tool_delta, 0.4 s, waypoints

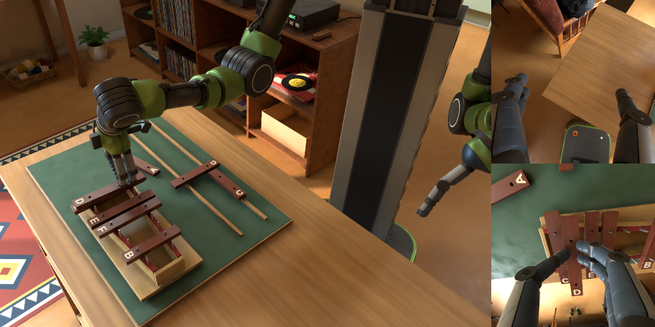R -282 631 695, -2 100 -5, 63 -3 -77, 8, tips 0 -13 144, 12 13 147, -12 13 147. L 372 516 458, -24 81 -53, -91 0 41, 126, tips 0 75 145, 12 -74 147, -12 -74 147. Base. Camera 752, 0 65 76, 100 0 0

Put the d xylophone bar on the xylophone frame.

R502505505499504499492t500528483i500476488m500476488 L500500500500500500500 B500500500
